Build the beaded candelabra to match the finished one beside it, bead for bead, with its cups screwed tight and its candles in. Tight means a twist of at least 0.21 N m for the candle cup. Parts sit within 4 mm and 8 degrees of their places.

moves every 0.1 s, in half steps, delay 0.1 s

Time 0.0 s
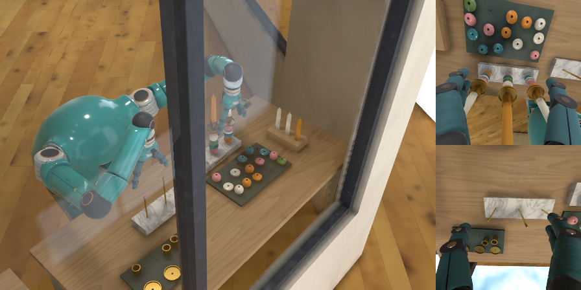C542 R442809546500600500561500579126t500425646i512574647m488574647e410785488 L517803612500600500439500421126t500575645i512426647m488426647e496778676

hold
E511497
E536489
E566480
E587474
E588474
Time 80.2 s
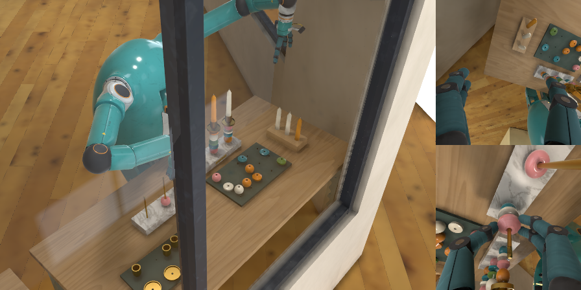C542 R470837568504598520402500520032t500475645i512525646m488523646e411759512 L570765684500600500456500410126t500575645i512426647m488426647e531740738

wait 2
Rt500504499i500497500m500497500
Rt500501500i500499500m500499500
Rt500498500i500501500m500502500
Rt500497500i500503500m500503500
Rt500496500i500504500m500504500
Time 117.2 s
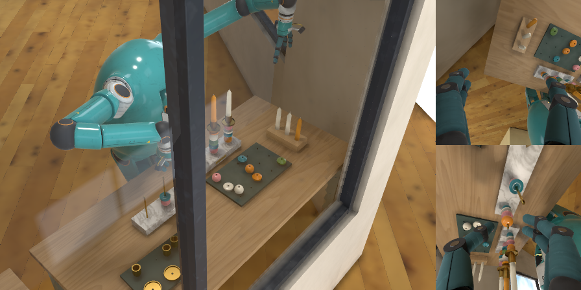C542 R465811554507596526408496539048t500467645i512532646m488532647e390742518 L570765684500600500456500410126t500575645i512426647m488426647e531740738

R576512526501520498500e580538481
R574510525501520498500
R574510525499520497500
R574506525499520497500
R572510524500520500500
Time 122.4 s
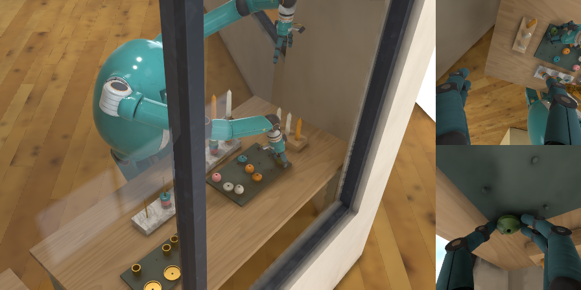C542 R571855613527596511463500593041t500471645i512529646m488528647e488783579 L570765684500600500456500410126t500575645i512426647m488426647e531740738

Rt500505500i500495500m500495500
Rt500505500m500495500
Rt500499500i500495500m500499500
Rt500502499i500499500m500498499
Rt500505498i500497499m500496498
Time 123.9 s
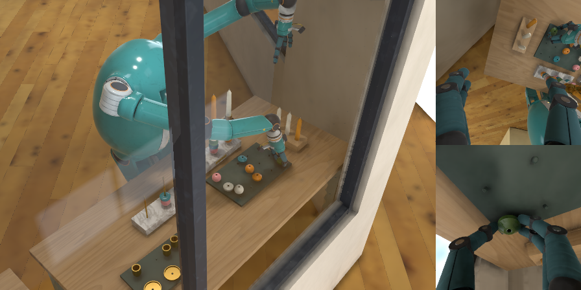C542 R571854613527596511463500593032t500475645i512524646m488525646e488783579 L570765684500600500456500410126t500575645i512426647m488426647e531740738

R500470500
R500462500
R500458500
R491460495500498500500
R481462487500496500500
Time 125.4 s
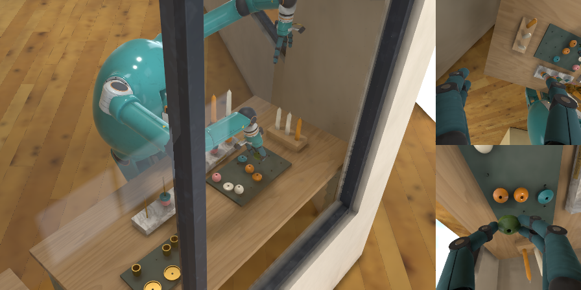C542 R542830593525596516445500583032t500475645i512524646m488525646e471770539 L570765684500600500456500410126t500575645i512426647m488426647e531740738

R441478457499488502500
R441478457499488502500
R441476457502486501500
R439478456501486503500e440476459
R441476457499488502500
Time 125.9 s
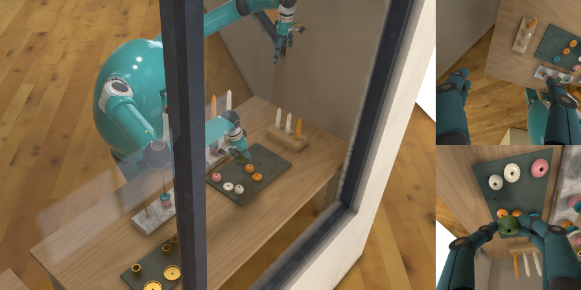C542 R525823582523595519434500576032t500475645i512523646m488525646e455767525 L570765684500600500456500410126t500575645i512426647m488426647e531740738

R442474459500488500500
R441476461500486500500
R439478461499486502500
R434478463499486502500
R431480466502484501500
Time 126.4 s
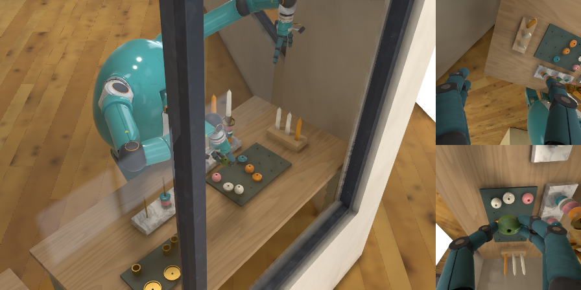C542 R509817570520596521426501567032t500475645i512523646m488525646e437760517 L570765684500600500456500410126t500575645i512426647m488426647e531740738

R428484469502482501500
R427488473500482500500
R426488475499482502500
R427488473499482502500
R427488471500482500500
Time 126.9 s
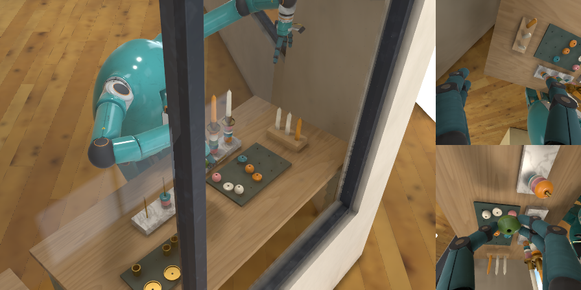C542 R488812563516596525415500553032t500475645i512523646m488525646e415754513 L570765684500600500456500410126t500575645i512426647m488426647e531740738

R429488472500482500500
R431486473501482503500
R431484473501484503500
R431484473500484500500
R431486474500482500500
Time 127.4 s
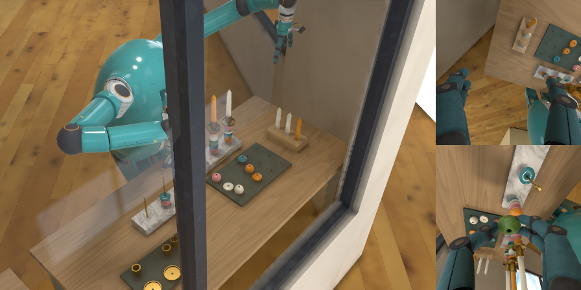C542 R469809555512596527408500539032t500475645i512523646m488525646e393743516 L570765684500600500456500410126t500575645i512426647m488426647e531740738

R438492477499484502500
R448498480499486502500
R463506485500490500500
R478508490500494500500
R491510497
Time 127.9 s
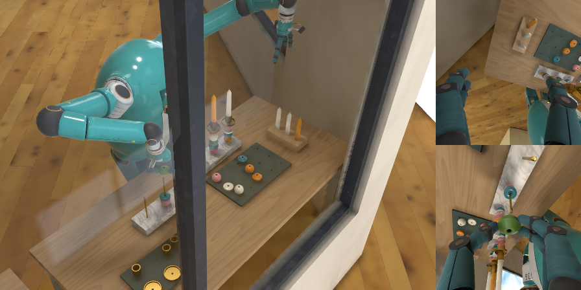C542 R454808550509596528404501527032t500475645i512523646m488525646e378733525 L570765684500600500456500410126t500575645i512426647m488426647e531740738

R498510499
hold
hold
hold
R500504500
R499510497
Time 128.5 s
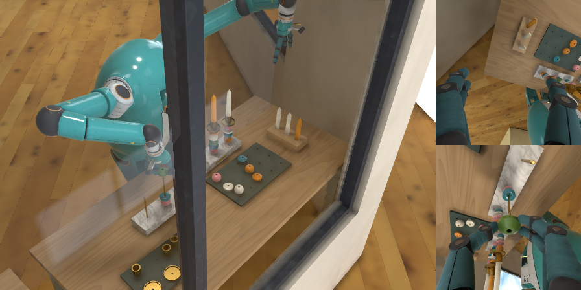C542 R454810550508596528404500527032t500475645i512523646m488525646e378733525 L570765684500600500456500410126t500575645i512426647m488426647e531740738

R498514499
R498514499
hold
hold
hold
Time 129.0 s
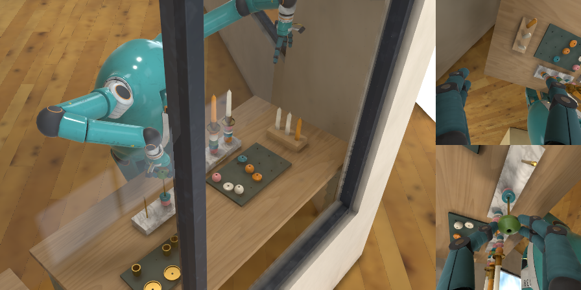C542 R453812549508596528404500527032t500475645i512523646m488525646e378733525 L570765684500600500456500410126t500575645i512426647m488426647e531740738

R500502500
R500508500
R500510500
R500510500
R500510500
R500512500
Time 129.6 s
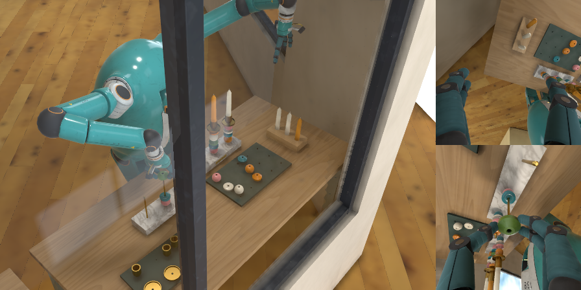C542 R453814550508596528404500527032t500475645i512523646m488525646e379734525 L570765684500600500456500410126t500575645i512426647m488426647e531740738

R501512498
R501512498
R499512497
R499512497
R499512497
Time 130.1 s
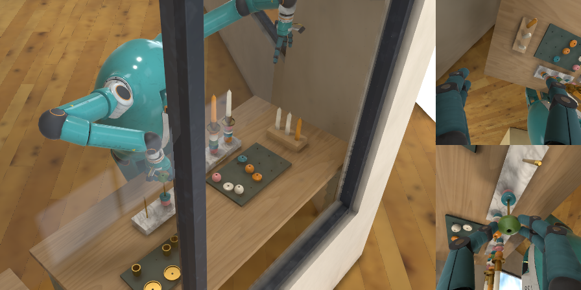C542 R453818550508596528404500527032t500475645i512523646m488525646e380735524 L570765684500600500456500410126t500575645i512426647m488426647e531740738

R501512498
R501512498
R499510497
R498510499
R498512499
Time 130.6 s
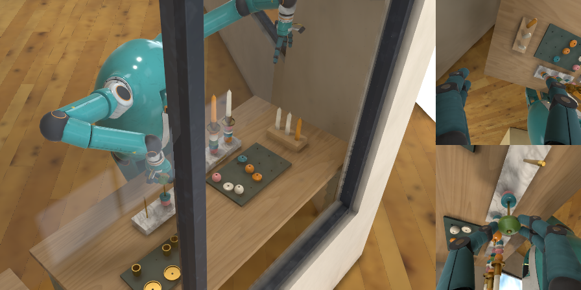C542 R454820550508596528404500527032t500475645i512523646m488525646e380736523 L570765684500600500456500410126t500575645i512426647m488426647e531740738

R501512498
R501512498
R500510500
R500510500
R500512500
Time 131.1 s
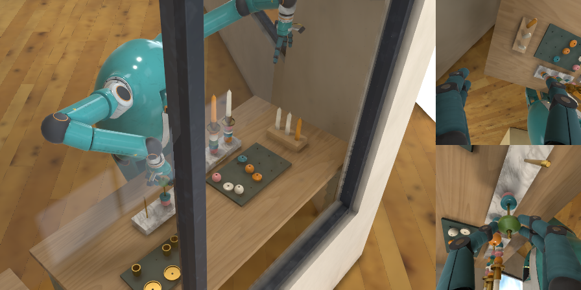C542 R454824550508596528404500527032t500475645i512523646m488525646e381737522 L570765684500600500456500410126t500575645i512426647m488426647e531740738

R498512499
R498510499
R500510500
R500512500
R500512500
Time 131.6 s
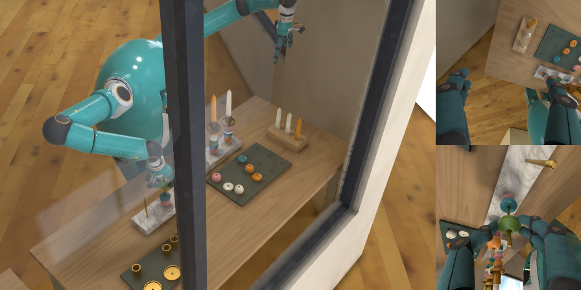C542 R454827550508596528404500527032t500475645i512523646m488525646e382738521 L570765684500600500456500410126t500575645i512426647m488426647e531740738

R501510498
R500510500
R500510500
R500510500
R500510500
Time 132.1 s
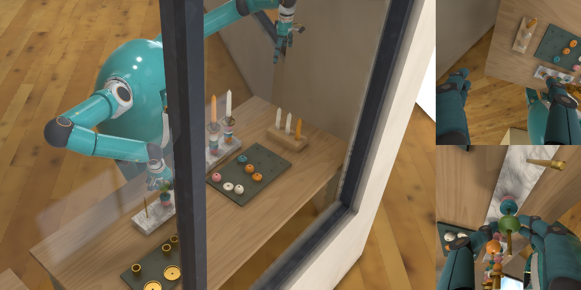C542 R454830550508596528404500527032t500475645i512523646m488525646e383740520 L570765684500600500456500410126t500575645i512426647m488426647e531740738

R500512500
R500512500
R500510500
R500510500
R500510500
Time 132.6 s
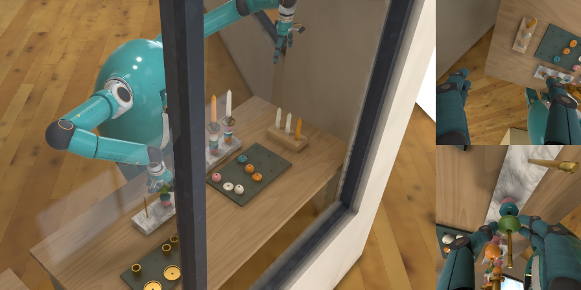C542 R454833550508596528404500527032t500475645i512523646m488525646e384741519 L570765684500600500456500410126t500575645i512426647m488426647e531740738

R500510500
R500510500
R500510500
R500510500
R500512500
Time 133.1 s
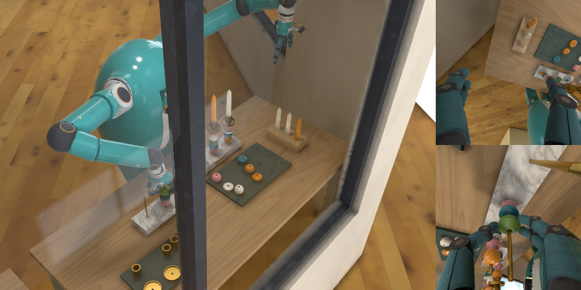C542 R454836550508596528404500527032t500475645i512523646m488525646e385743519 L570765684500600500456500410126t500575645i512426647m488426647e531740738

R500512500
R500508500
hold
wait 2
Rt500504499i500497499m500496499
Rt500501500i500499500m500499500
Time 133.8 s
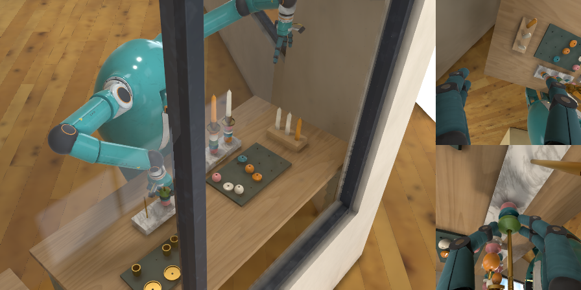C542 R454838550508596528404500527032t500475645i512523646m488525646e386745518 L570765684500600500456500410126t500575645i512426647m488426647e531740738

Rt500498500i500502500m500502500
Rt500497500i500503500m500503500
Rt500496500i500504500m500504500
Ri500504500m500504500
Rt500497500i500504500m500502500
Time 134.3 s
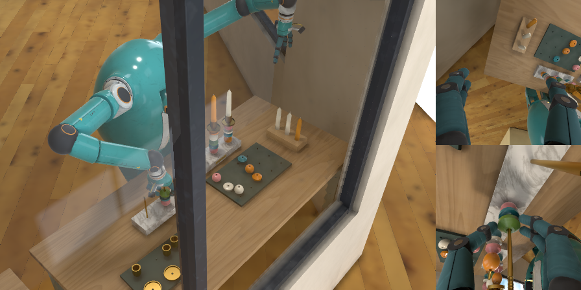C542 R454838550508596528404500527038t500472646i512526646m488527647e386745518 L570765684500600500456500410126t500575645i512426647m488426647e531740738

Rm500501500
hold
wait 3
R500492500
R500482500
R500470500
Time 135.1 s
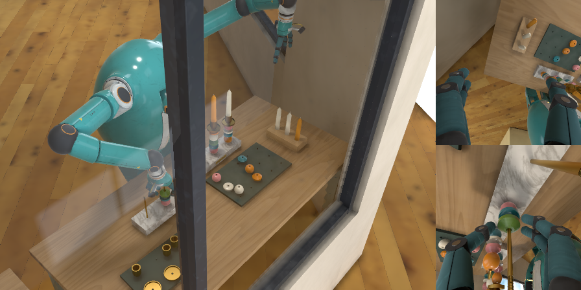C542 R454837550508596528404500527043t500469646i512530647m488529647e386744518 L570765684500600500456500410126t500575645i512426647m488426647e531740738

R500456500
R498442499
R498434499
R500430500
R502436501502502501500
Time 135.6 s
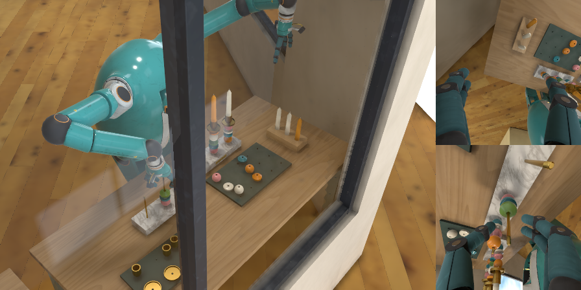C542 R453824550508596528404500527044t500469646i512530647m488529647e381737522 L570765684500600500456500410126t500575645i512426647m488426647e531740738

R509446503502506501500
R523458506500510500500
R541476510500518500500
R552492513502524501500
R562504517499528502500
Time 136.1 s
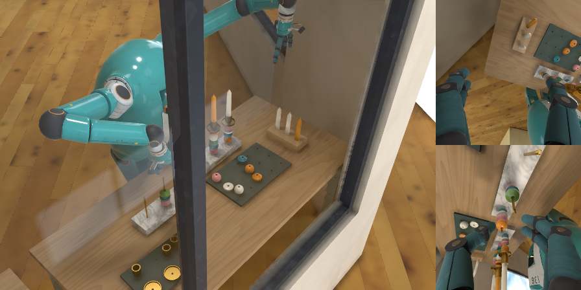C542 R458811551510596527406500535044t500469646i512530647m488529647e381735523 L570765684500600500456500410126t500575645i512426647m488426647e531740738

R567510520499532502500
R568512523500532500500
R568510523500532500500
R571508522500534500500
R571508522500534500500e576534488
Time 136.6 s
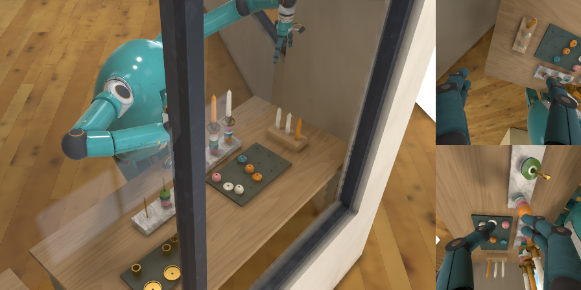C542 R477813557516596523420499560044t500469646i512530647m488529647e398748514 L570765684500600500456500410126t500575645i512426647m488426647e531740738

R571510522498532499500
R571510522498532499500
R569508521500534500500
R565510520500534500500
R559514518500532500500
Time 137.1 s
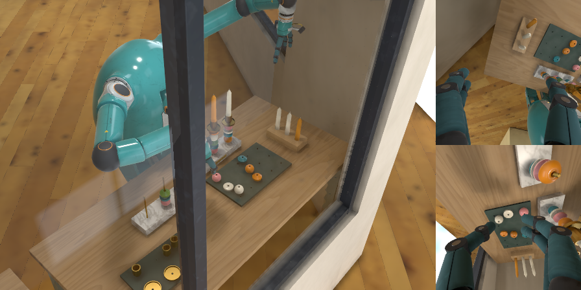C542 R496815562522596517443499582044t500469646i512530647m488529647e420758513 L570765684500600500456500410126t500575645i512426647m488426647e531740738

R556518517499532502500
R550522515498532499500
R544526515498532499500
R537530515500532500500
R533532513500534500500
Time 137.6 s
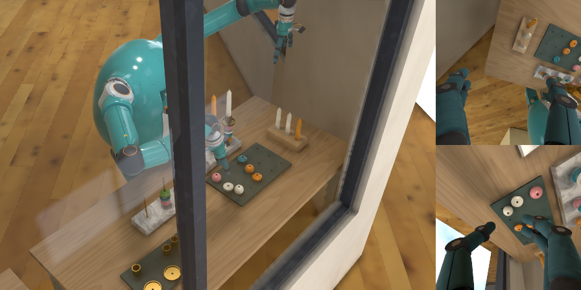C542 R511821567525596509470499596044t500469646i512530647m488529647e437765516 L570765684500600500456500410126t500575645i512426647m488426647e531740738

R532534513500534500500
R532534511500532500500
R532536511499530502500
R530536510497530501500
R525536508498524499500e527516520
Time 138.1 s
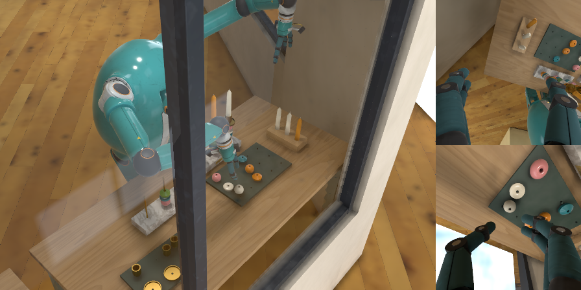C542 R520830570526597501501499600044t500469646i512530647m488529647e448772522 L570765684500600500456500410126t500575645i512426647m488426647e531740738

R518538508501518498500
R509542503500512500500
R503546499500506500500
R501540498
R500536500
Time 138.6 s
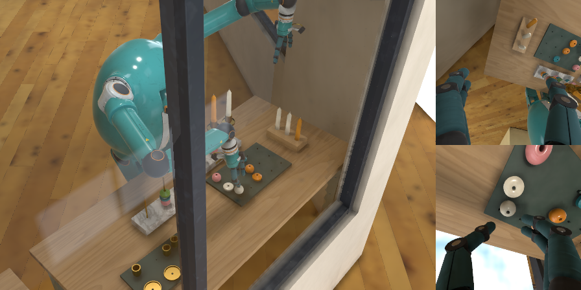C542 R524841571525597496517500599044t500469646i512530647m488529647e453778526 L570765684500600500456500410126t500575645i512426647m488426647e531740738

R500524500500500500500
R500514500
R499508502
hold
hold
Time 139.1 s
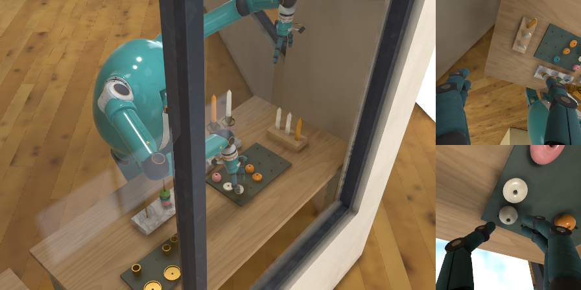C542 R524847571526597496517499599044t500469646i512530647m488529647e452781526 L570765684500600500456500410126t500575645i512426647m488426647e531740738

hold
R500502500
R500506500
R500516500
R500522500
R500524500
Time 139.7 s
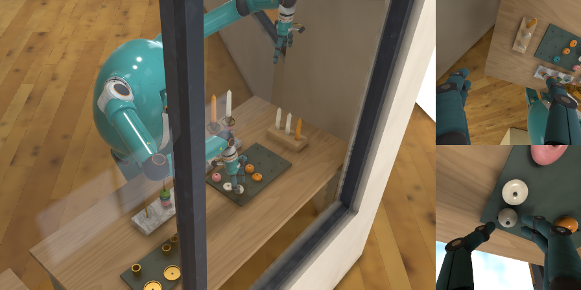C542 R524850571525597496517499599044t500469646i512530647m488529647e452782527 L570765684500600500456500410126t500575645i512426647m488426647e531740738

R500524500
R500518500
R500510500
hold
R500502500
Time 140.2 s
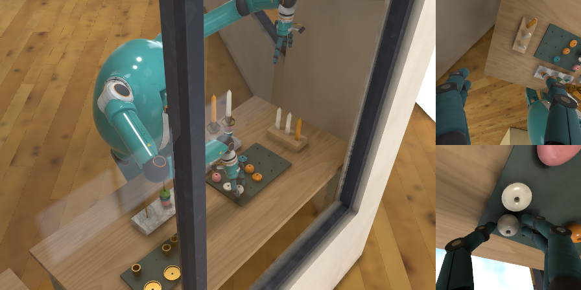C542 R524854571526597496517499599044t500469646i512530647m488529647e452785527 L570765684500600500456500410126t500575645i512426647m488426647e531740738

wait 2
Rt500505500i500496500m500496500
Ri500495500m500495500
Rt500505500
Rt500505500i500495500m500495500
Rt500505500i500495500m500495500
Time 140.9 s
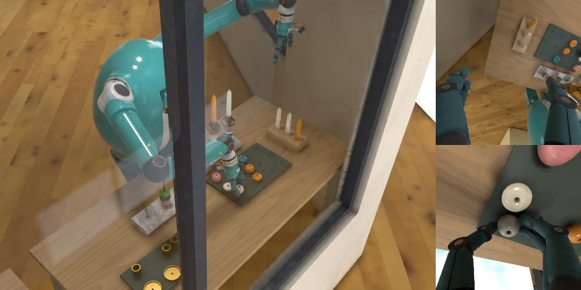C542 R524855571526597496517499599035t500474646i512526646m488525647e452785527 L570765684500600500456500410126t500575645i512426647m488426647e531740738

Rt500503500i500495500m500495500
Ri500499500m500499500
Rt500505498i500497499m500498499
Rt500509497i500495498m500496498
Rt500510497i500493498m500494498
Rm500493498
Ri500492498
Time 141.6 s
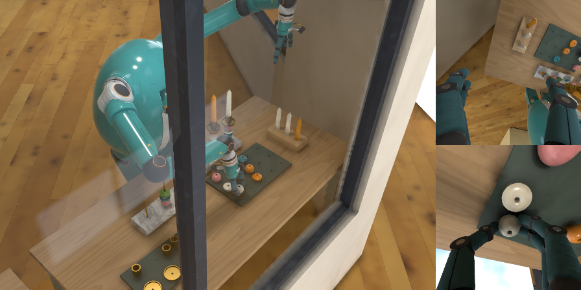C542 R524855571526597496517499599030t500477645i512524647m488523646e452785527 L570765684500600500456500410126t500575645i512426647m488426647e531740738

R499496502
R499490502
R500478500
R501470498
R500462500
R498458499499498502500
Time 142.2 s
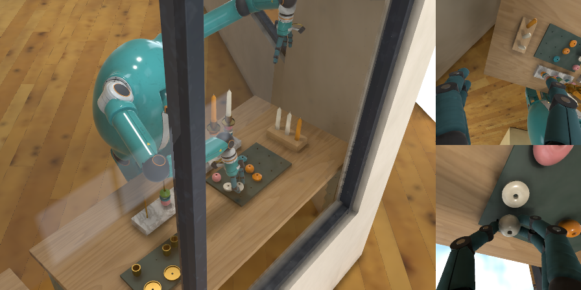C542 R524850571526597496517499599030t500477645i512524647m488523646e452783527 L570765684500600500456500410126t500575645i512426647m488426647e531740738

R496456501499494502500
R491456501500490500500
R484458499500484500500
R478458497500476500500
R476458496500470500500
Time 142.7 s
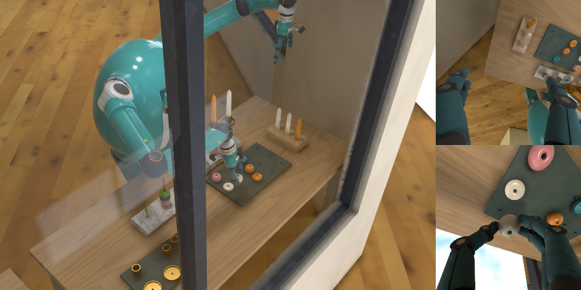C542 R522838571526597498509500600030t500477645i512524647m488523646e451776524 L570765684500600500456500410126t500575645i512426647m488426647e531740738

R474458495500468500500
R472458495500466500500
R472460495500466500500
R472460495499468502500
R472460495499468502500
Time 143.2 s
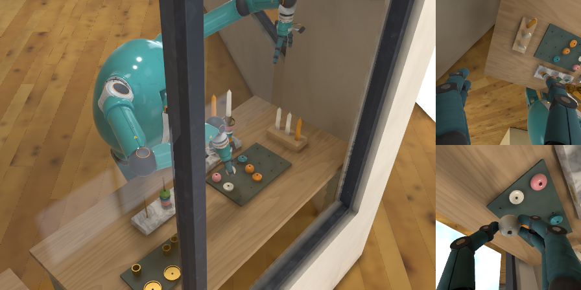C542 R515827570526596505478500598030t500477645i512524647m488523646e443768519 L570765684500600500456500410126t500575645i512426647m488426647e531740738

R470458494500466500500
R466462495502468501500
R459466490502470501500e460468487
R451472488499468502500
R441478482499470502500
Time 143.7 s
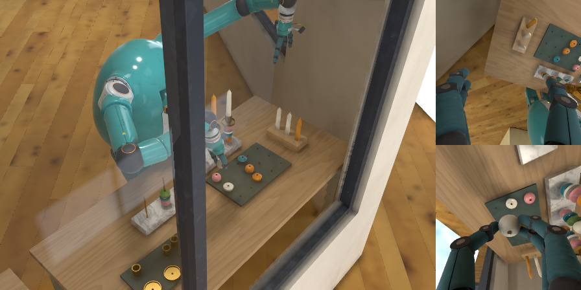C542 R506816569522597513450500587029t500477645i512524647m488523646e433761515 L570765684500600500456500410126t500575645i512426647m488426647e531740738

R434480478500472500500
R429484474500472500500
R429484474502472501500
R429484474502470501500
R429482474499470502500
